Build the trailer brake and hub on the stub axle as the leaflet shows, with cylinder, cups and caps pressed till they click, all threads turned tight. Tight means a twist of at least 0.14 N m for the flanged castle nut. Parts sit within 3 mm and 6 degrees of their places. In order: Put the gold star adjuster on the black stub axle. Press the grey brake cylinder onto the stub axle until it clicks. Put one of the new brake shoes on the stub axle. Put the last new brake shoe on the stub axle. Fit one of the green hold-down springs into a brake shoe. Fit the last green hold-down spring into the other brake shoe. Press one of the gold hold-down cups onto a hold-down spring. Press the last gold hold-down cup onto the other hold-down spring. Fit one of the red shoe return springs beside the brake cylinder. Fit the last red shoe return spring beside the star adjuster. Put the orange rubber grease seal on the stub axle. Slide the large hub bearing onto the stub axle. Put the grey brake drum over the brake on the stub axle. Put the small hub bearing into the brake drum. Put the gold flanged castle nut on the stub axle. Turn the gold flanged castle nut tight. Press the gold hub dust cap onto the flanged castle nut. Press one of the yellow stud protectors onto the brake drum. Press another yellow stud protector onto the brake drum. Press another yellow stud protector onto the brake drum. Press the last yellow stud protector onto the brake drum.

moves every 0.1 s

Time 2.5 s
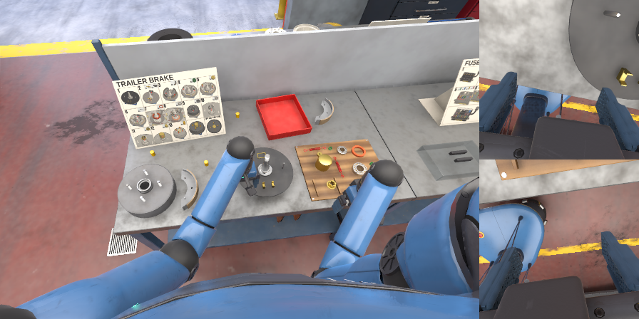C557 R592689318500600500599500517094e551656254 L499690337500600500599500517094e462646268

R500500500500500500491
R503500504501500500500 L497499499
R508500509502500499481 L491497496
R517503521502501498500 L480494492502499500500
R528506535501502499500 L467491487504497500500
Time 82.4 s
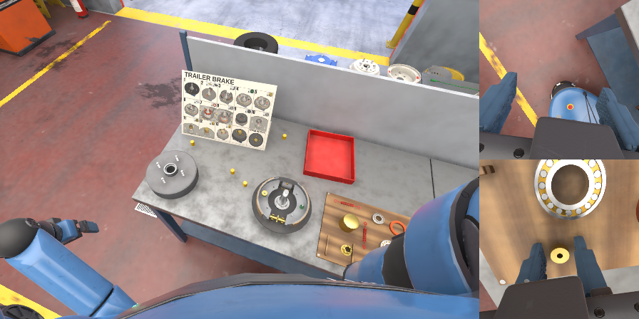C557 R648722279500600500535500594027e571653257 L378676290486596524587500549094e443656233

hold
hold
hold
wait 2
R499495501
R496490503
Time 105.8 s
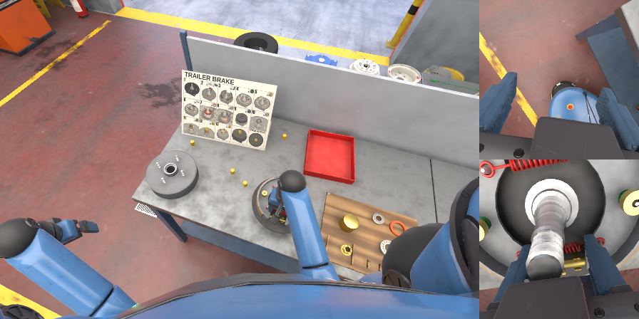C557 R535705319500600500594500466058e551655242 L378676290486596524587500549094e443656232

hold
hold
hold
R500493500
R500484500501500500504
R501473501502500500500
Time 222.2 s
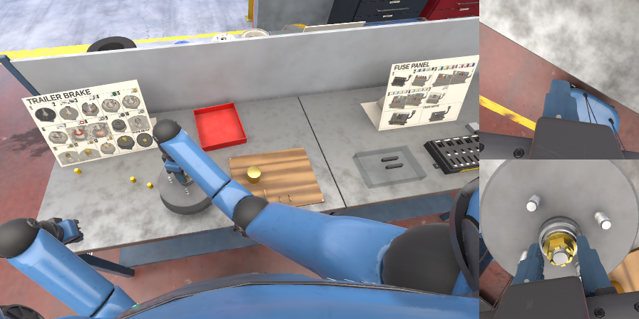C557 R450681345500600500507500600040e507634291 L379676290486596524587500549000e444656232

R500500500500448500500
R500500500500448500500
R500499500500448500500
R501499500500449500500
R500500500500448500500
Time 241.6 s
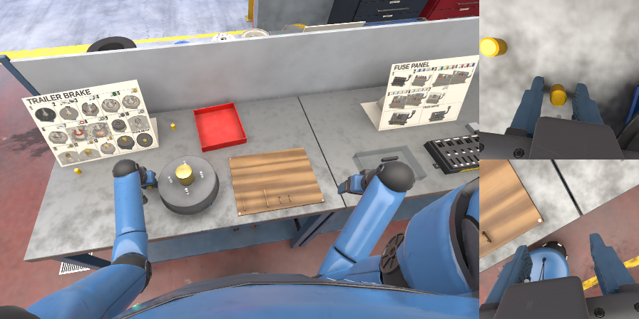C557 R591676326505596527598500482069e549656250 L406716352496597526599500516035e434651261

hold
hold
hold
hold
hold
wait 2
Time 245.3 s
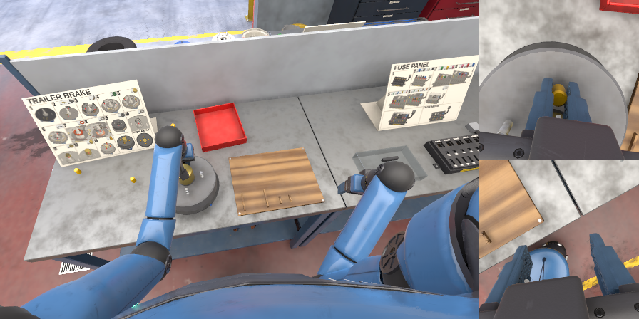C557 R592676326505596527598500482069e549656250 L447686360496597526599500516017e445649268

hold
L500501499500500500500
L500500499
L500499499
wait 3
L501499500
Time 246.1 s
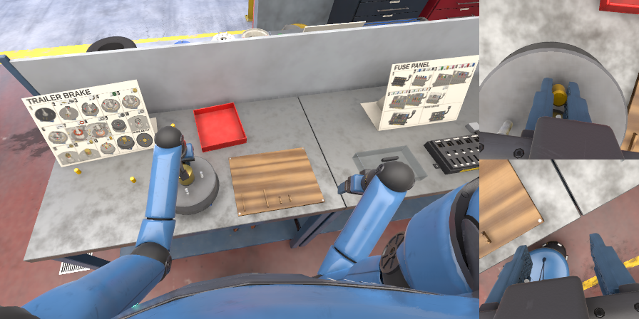C557 R592676326505596527598500482069e549656250 L447686360496596526599500516017e445649267

L502499500
L503499500
hold
R501500500 L503499500
hold
hold
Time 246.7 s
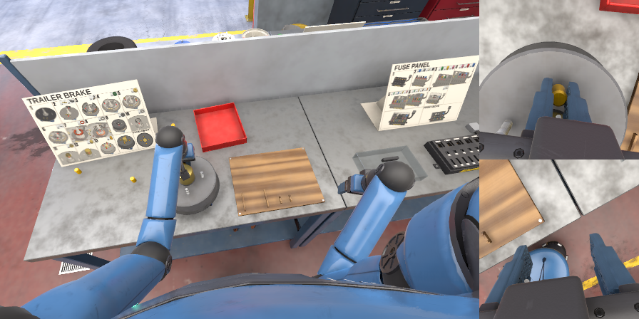C557 R592676326505596527598500482069e549656250 L448686360496596526599500516017e446649268

hold
L501499500500500500514
L500499500500500500510
hold
hold
hold
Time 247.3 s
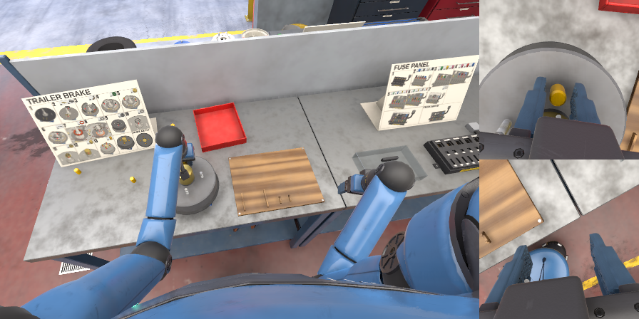C557 R592676326505596527598500482069e549656250 L447685360496597526599500516027e445648268

hold
hold
hold
hold
hold
L500492500
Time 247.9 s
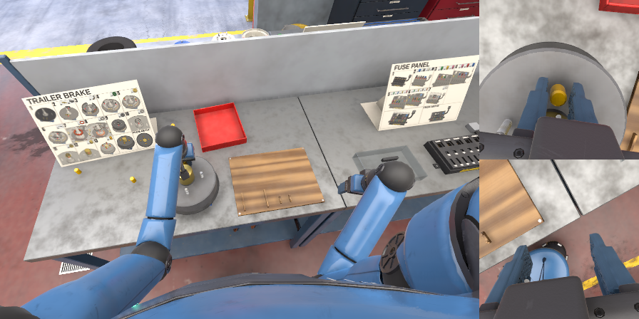C557 R592676326505596527598500482069e549656250 L447685360496597526599500516027e445648268

L499483500500500500503
L494471499501498500500
L486464497503496500506
L472471496506493501500
L458486494509489503507
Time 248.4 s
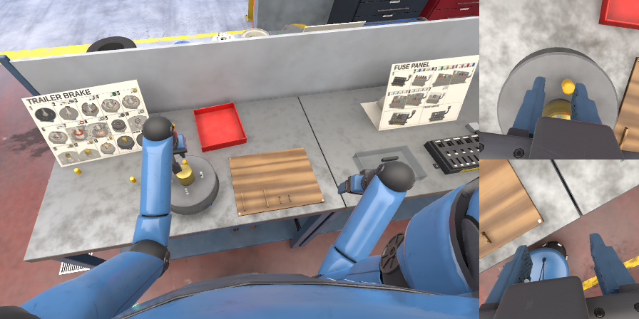C557 R592676326505596527598500482069e549656250 L441671359493595531598500522033e443648268

L447503492512485504500
L441516491513482505500
L440522491514482507500
L442523491513483507500
L450526492511485507500
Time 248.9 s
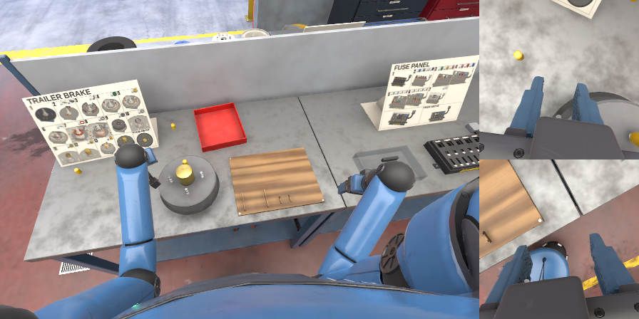C557 R592676326505596527598500482069e549656251 L410678355473584547586500551036e440653253

L460530493509488506500
L471535495506492505500
L480539497504495503500
L486539497502497502500
L489536497
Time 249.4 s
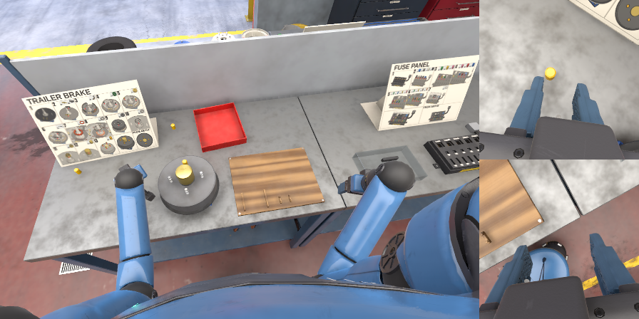C557 R592676326505596527598500482069e549656250 L394697353460577550578500563036e439655246

L493525498
L496514499
L498506499
hold
hold
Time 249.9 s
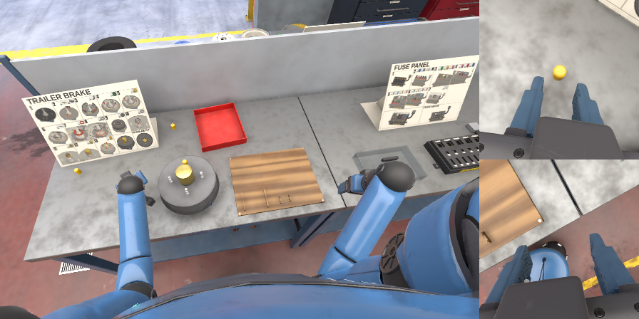C557 R592676326505596527598500482069e549656250 L392705352459576550578500563036e439654246

hold
L497506505
L493513509
L490518512
L489520514
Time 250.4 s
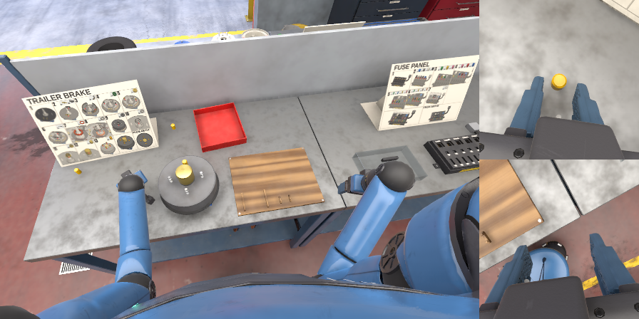C557 R592676326505596527598500482069e549656250 L388711356459576550578500563036e437654251

L491516510
L495509505
hold
L500500500
L500499500500499500470
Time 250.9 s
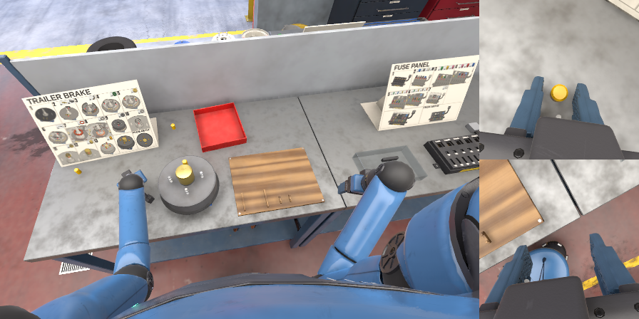C557 R592676326505596527598500482069e549656251 L386715359459576550577500563036e435652255

hold
L500500500
hold
hold
hold
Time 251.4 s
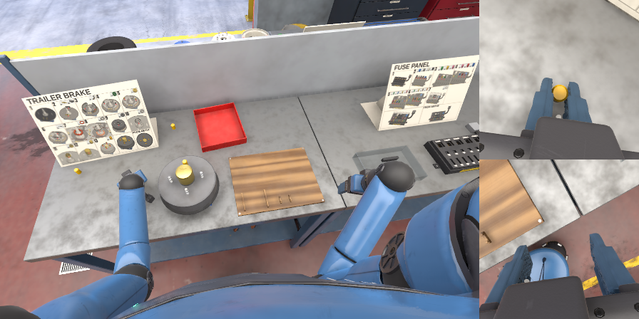C557 R592676326505596527598500482069e549656250 L386715359459576550577500564017e435652255

hold
hold
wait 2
L501494500
L502486500
L505473499
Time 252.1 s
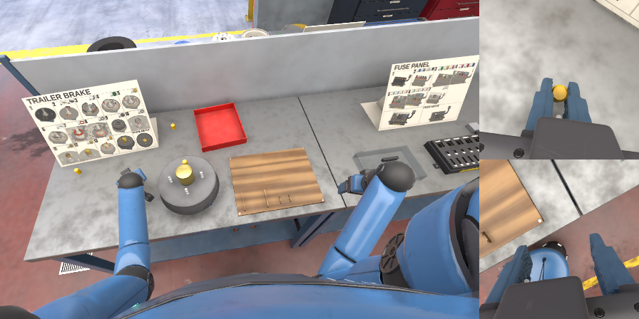C557 R592676326505596527598500482069e549656250 L387711358459576550577500564017e436653255

L509460499500499500500
L515450498500498500500
L520446498500497500500
L528450497500494500500
L536456496500492500500
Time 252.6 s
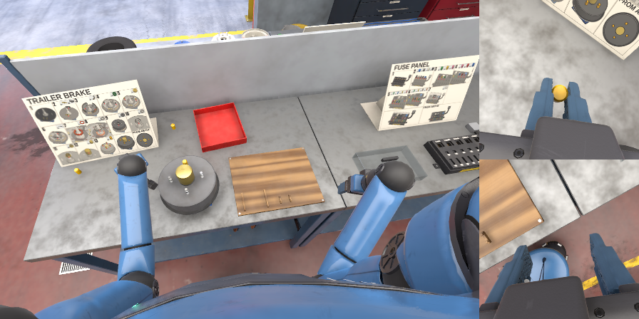C557 R592676326505596527598500482069e549656250 L399684357456576547572500569017e439653252

L545463494499490500500
L551468494499488500500
L555473494500488500500
L557477493500488500500
L558480492500487500500
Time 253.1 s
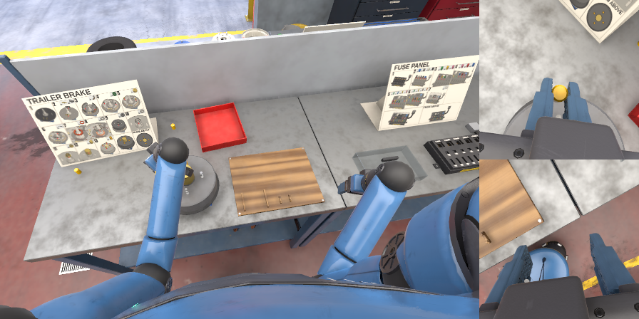C557 R592676326505596527598500482069e549656250 L428668353446576536556500583017e446652257

L558484492500486499500
L558488493501487499500
L556494493502488499500
L549504494502491499500
L540514495501494499500
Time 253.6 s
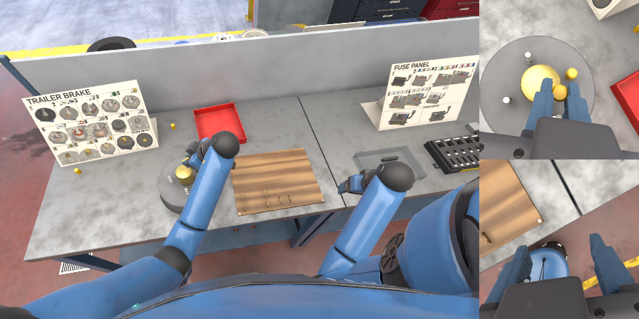C557 R592676326505596527598500482069e549656250 L456666349441576527538497593017e458648265

L527522497499496500500
L516527498497498500500
L508522499
L503514499
L500507499
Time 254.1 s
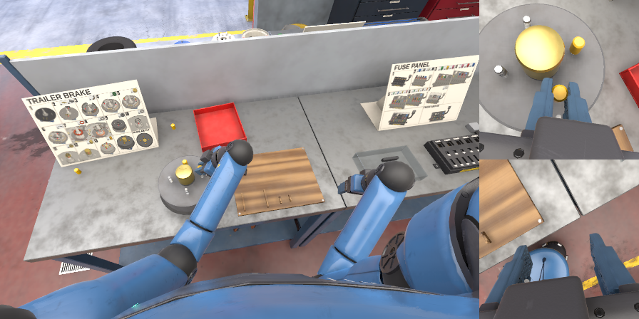C557 R592676326505596527598500482069e549656250 L463677348440577523535499594017e461647266

hold
hold
hold
L500502500
L500504500499501501500
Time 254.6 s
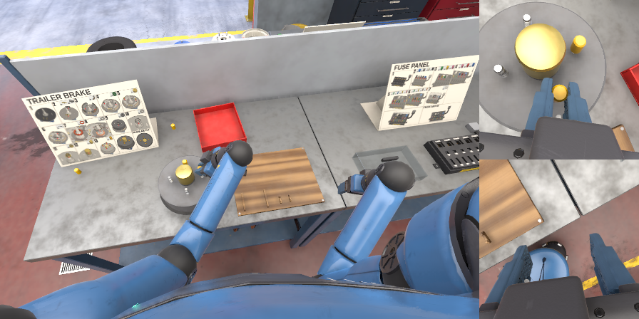C557 R592676326505596527598500482069e549656250 L463678348440577523535500594017e461648266

L499507500
L499510500
L500514500
L500515500
L500512500
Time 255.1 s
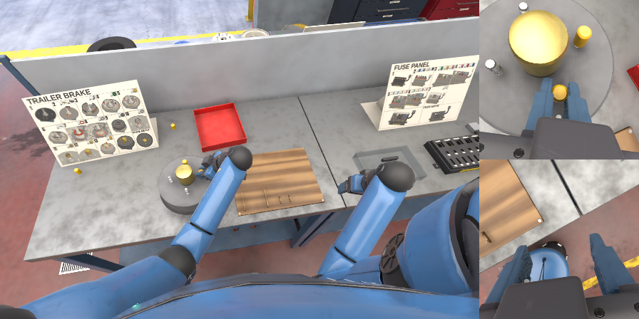C557 R592676326505596527598500482069e549656250 L463684348439576523536500593017e461648265

L500507500
L500503500
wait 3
L500501500
L500500500
hold
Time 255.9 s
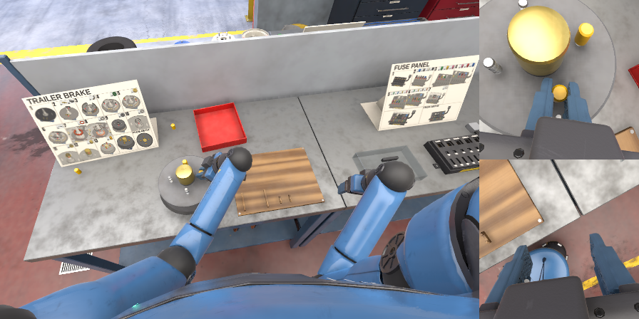C557 R592676326505596527598500482069e549656250 L463685348440576523536500593017e460648265

L500499500
hold
hold
L500499500500500500515
L500499500500500500510
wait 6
